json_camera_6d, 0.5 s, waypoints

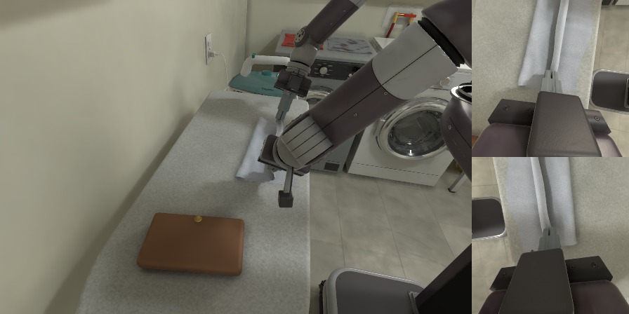R 134 -124 783, -33 93 17, -94 -33 -2, 2. L 89 17 608, -9 20 98, 94 34 2, 2. Camera 1314, 3 -78 -62
{"right": {"position": [0.134, -0.124, 0.783], "rotation": [-0.038, 0.165, -0.986, -0.945, -0.328, -0.019], "gripper": 0.002}, "left": {"position": [0.089, 0.017, 0.608], "rotation": [0.326, -0.921, 0.213, 0.941, 0.337, 0.017], "gripper": 0.002}}

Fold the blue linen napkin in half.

{"right": {"position": [0.146, -0.121, 0.782], "rotation": [-0.037, 0.165, -0.986, -0.945, -0.327, -0.019], "gripper": 0.001}, "left": {"position": [0.099, 0.020, 0.607], "rotation": [0.327, -0.921, 0.214, 0.941, 0.338, 0.016], "gripper": 0.001}}
